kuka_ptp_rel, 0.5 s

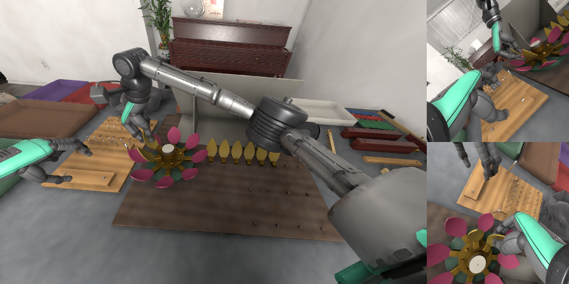R joints 92 6 -71 68 75 -91 2, 541 55 100, -25 -34 -91, 49 76 -42, 0, tips 13 40 123, 22 53 125, 7 52 125, -10 43 56, -22 42 51. L joints 103 94 -103 127 97 -19 -16, 491 239 96, 33 -26 -91, -71 57 -42, 58, tips 15 -10 124, 24 -84 125, 6 -83 126, -10 -41 66, -21 -39 60. Torso joints 182. Base. Camera 173 -26 429, 66 -25 -70, -29 -95 6

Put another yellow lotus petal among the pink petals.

R: PTP_REL {A1 0.10, A2 -0.43, A3 -0.35, A4 -0.98, A5 -1.21, A6 -0.46, A7 4.59}
L: PTP_REL {A1 0.00, A2 0.01, A3 -0.01, A4 0.00, A5 0.05, A6 0.00, A7 -0.06}
L: GRIP(58.8)
